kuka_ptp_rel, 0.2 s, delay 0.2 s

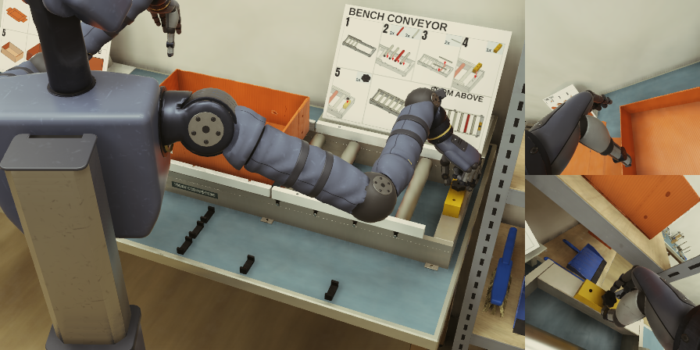R joints -20 61 33 82 25 -95 86, 288 -756 124, 0 0 -100, -38 -92 0, 19, tips 16 24 125, 14 73 126, 7 45 69, -10 42 61, -21 41 56. L joints 73 -7 -51 80 25 -108 55, 587 -85 334, 0 0 -100, -100 0 0, 96, tips 15 12 123, 21 -106 124, 4 -106 125, -13 -107 122, -28 -104 102. Torso joints 760. Base. Camera -959 -361 1132, 78 3 -62, 3 -100 -2

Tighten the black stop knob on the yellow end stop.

R: GRIP(13.3)
R: SET_thumb({thumb_x -12.4, thumb_y 7.2, thumb_z 0.6})
R: SET_index({index_x 11.6, index_y -6.9, index_z 0.5})
